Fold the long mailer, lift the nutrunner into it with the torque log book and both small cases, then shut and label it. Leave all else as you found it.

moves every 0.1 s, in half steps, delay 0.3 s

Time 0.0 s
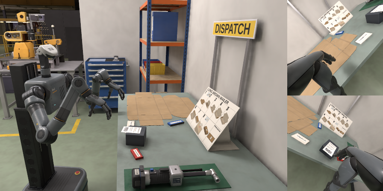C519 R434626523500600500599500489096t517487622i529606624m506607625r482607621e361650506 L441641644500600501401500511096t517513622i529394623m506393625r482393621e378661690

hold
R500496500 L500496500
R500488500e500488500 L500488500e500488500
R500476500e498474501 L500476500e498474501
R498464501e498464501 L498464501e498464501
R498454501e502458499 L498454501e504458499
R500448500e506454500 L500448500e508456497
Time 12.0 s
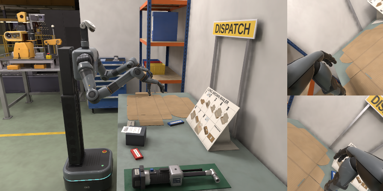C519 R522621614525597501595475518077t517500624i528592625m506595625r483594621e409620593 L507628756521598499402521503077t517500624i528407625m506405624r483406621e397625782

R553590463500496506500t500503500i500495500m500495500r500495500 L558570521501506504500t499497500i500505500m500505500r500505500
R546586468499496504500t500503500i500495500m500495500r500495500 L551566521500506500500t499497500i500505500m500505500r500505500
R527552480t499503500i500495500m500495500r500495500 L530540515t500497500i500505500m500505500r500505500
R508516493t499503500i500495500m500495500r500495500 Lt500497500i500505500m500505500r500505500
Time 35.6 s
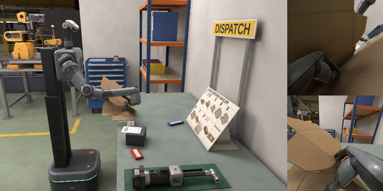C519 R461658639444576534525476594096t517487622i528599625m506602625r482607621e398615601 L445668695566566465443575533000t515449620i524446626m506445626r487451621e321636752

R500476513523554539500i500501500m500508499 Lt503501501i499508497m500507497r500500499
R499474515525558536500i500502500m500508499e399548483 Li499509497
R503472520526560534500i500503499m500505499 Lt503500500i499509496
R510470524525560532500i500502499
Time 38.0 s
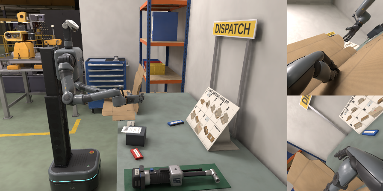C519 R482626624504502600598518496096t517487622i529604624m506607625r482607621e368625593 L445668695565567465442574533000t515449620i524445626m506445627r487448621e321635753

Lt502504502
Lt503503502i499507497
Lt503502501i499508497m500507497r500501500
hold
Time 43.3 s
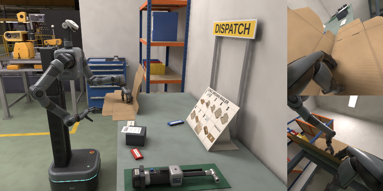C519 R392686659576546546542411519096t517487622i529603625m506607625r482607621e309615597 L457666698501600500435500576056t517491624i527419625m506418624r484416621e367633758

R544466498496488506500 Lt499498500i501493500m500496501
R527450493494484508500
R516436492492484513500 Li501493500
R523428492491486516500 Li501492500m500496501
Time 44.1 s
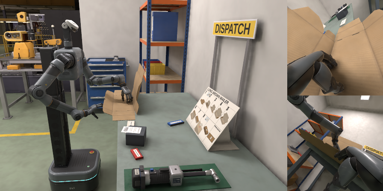C519 R405677662562560551547420537096t517487622i529603625m506605625r482604622e312610588 L457666698501600501435500576056t517490624i527418625m506416624r484416621e367633758

R579468503480494521500r499513497 Li501492500
R580484505475496527500m500499500r499515496
R575498504470498531500r498517495
R562504503472498530500r498518494 Li500496500m500498501
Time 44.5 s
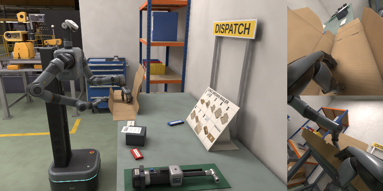C519 R414666661551572546554431548096t517487622i529603625m506608624r483598623e313607584 L457666698501600501435500576058t516489623i527415625m506415624r484416621e367633758

R545510502478498524500r499513495e548532505 Lt500501500
R527512499488500515500r499508497e528522508 Li500497501m500499502
R518514498r499506499 Li500499501
R516512499r500504500 Lt501501501m500500502
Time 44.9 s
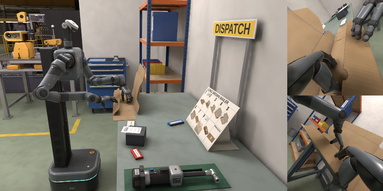C519 R426665661534589532565454561096t517487622i529603624m506607624r482609620e324614583 L457666698501600501435500576058t516489623i527414625m506415624r484416621e367633758

Rr500502500 Li500496500m500499501
Rr500502500 Lt501495501i500501500m500502500
Rr500501500 Lt502489499i500505499m500503499
Rr500501500 L496542501502500506500t502483498i499509499m500506499
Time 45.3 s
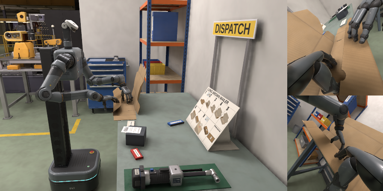C519 R428664661531591527566459563096t517487622i529603624m506607624r482612620e326616584 L457666698502600501435501576058t516489623i527413625m506415625r484416621e367633758

Rr500500499 Lt502482498
Rr500499500 Lt502486499i499509500
Lt503491499i499508500m500501500
Rr500499501 Lt503494500i499506500m500499500
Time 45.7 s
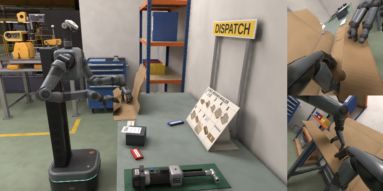C519 R428664661531591528565458563096t517487622i529603624m506607624r482611620e326616584 L457666698501600501435500576057t515488623i527413624m506417624r484416621e367633758

Rr500498501 Lt502496500i500505500m500498500
R514516497497502509500r500498501 Lt502497501m500497501
Rr500497501 L499540503t502498501i500503501
R512516498501502508500r500497502 Lt502499501
R508514497502502506500r500496502 Lt502500500
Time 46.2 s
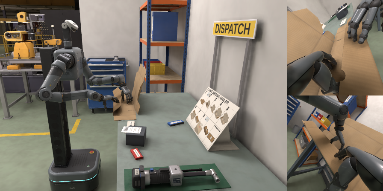C519 R428664661531591528565458563096t517487622i529604624m506607624r482610620e327616584 L457666698501600501435500576055t515488623i527413624m506420624r484416621e367633758

R486510496514502491500 Li500502500
R463506496527502479500r500495502 Li500501500m500497500
R442508485528498476500 Lt502499500
R432514472523492480500r500496501
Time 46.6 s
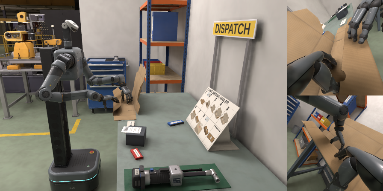C519 R428664661532591528565458563096t517487622i529604624m506607624r482610620e326616584 L457666697501600501435500576055t515489624i527414625m506419624r484416621e367633758

R448514452510480492500
R473508431497468503500r500500499
R491502417486458509500r500502499 Lt502500501
R499498410481454513500
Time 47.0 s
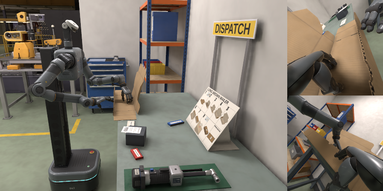C519 R416664659546576545554436554096t517487622i529604624m506607624r482605622e318604578 L457666697501600501435500576057t515490623i527414624m506418624r484416621e367633758

R501496409480454515500
R503494413480454515500r500501500
R504496442487470511500
R505502477
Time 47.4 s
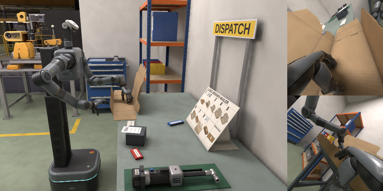C519 R411664642529582550537443573096t517487622i529604624m506607624r482606621e342577560 L457666697501600501435500576057t515490623i527415624m506418624r484416621e367633758

R503504495
hold
hold
hold
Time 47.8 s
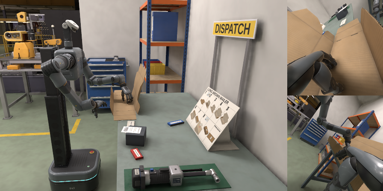C519 R410663629513588545524453585096t517487622i529604624m506607624r482607621e356563559 L457666697501600501435500576057t515490623i527415624m506418624r484416621e367633758

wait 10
R507502496500498500500t500510502i500497501m500496501r500497500 L496512506501498504500i500499501r500499500
R510500492498494501500t500515502i499492501m500490501r501491500 L498480507501494504500t502506501i500495501m500492501r499493501e494502496
R509498491498494501500t500517501i499489500m500488500r501489500 L500440506500488500500t501517500i501488501m500487501r499487501
R503496491498494501500t500512500i499491499m500489499r501489500 L497410509499482498500t500520498i501485499m500479500r498479500
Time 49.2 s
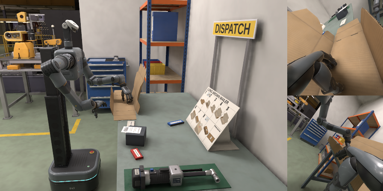C519 R409663629513588546524453585096t517487622i529604624m506607624r482607621e356563559 L457666697501600501435500576057t515490623i527415624m506418624r484416621e367633758

R499498490498496501500t500511500m500489500r501489500 L483408512499476498500t500516498i501486498m500483500
R501500491498496501500i499494499m500488500r501489500 L467416515500472500500t500509498i501492498
R505500490498494501500i499490500m500489500r501489500 L443440519501474504500
R507498489498494501500t500510499i500496500m500501499r500496500 L420464520500476506500
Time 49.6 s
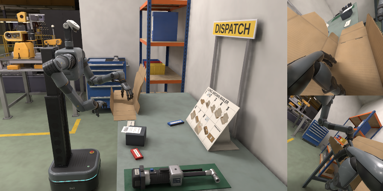C519 R411663627510589545520454586072t517505624i528592626m506595624r483595621e357563559 L457655699500600501429499570085t517504624i528402625m506403625r483403622e367633757

R505498490498496501500t499501500i500499500m500499500 L407482518500476506500
R503498491497496499500i500498500m500499500r500498500 L404494515500478506500
R503498491498494501500t500509499i499491500m500493500 L420514514500484506500
R505500490500494500500t500498500i500498500m500498500r500498500 L442538511501490504500
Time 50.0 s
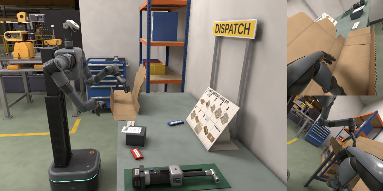C519 R412663625508589544517455588054t517513624i527584625m506583624r484583621e358562559 L445641703498600500416498555096t517513622i529394623m506393625r482393621e360635757

R508500491500496500500t500497500i500499500m500499500 L468564504501494504500
R506500492498496501500i500502500 L487578500
R505498490498494501500 L496578499
R505498490498494501500 L497570499
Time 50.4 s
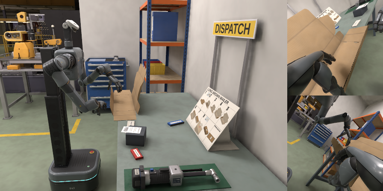C519 R413662623507590544514456589044t517519623i526579625m506580624r484581621e359563560 L427643706495600500410496543096t517513622i529394623m506393625r482393621e343637759

R503498491498496501500 L500556500
R503498491498494501500 L503542501
R505498490498494501500 L509532503
R506498492498496501500 L514526504
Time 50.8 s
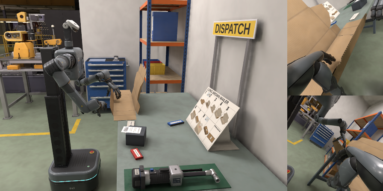C519 R414662621505590543511457590052t517513624i527581625m506581624r484581621e359563560 L426660705494600500410494543096t517513622i529394623m506393625r482393621e335636761

R515500495498496501500 L516528505m500499500
R527500497498494501500 L520532508m500496500
R546502504498494501500 L516532509m500494500
R564502508498494501500 Lm500491500
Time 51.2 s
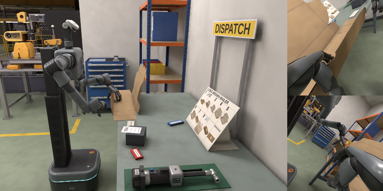C519 R414661618503591542507458591052t517513624i527581625m506581624r484581621e360563560 L427665705496600499410496543096t517513622i529394623m506396625r482393621e334636761

R577500515
R582500519498496501500 Lt500499500m500489501
R580500526498492501500 Lm500488501
R575502536498490501500r500500499 Lm500489501
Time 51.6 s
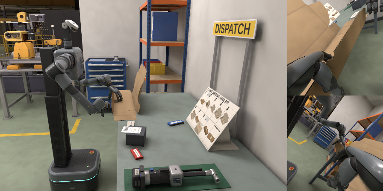C519 R423661619501591541503459591052t517512624i527581625m506581624r484581621e363569560 L429666705499600498410500544096t517513622i529394623m506400624r482393621e335636762

R563502551498490501500 Lm500488501
R548502562498488501500
R530502570500490500500 Lm500487500
R513502578500494500500 Lm500486499
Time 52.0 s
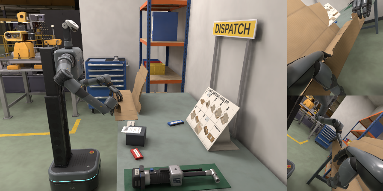C519 R439661624499592540498460592052t517512624i527581625m506581624r484581621e374581564 L430666706499600498410500543096t517513622i529394623m506396624r482393621e334636762

R497502581
R489502575500502500500 Lm500486499
R493502549i500503500 Lt500501500m500486498
R501504515501504502500i500503500 Lm500487498
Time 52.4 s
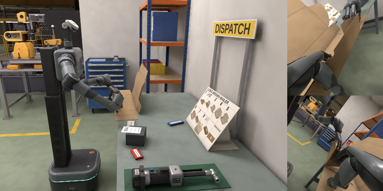C519 R445661639496592539491460591050t517512624i526578625m506581624r484581620e382587569 L429666706500600498410501543096t517513622i529394623m506396625r482393621e334636762

R514504460501506502500
R527502409500506500500 Lm500496500
R531502391500508500500 Lm500501502
R534506394501512502500 Lm500503502
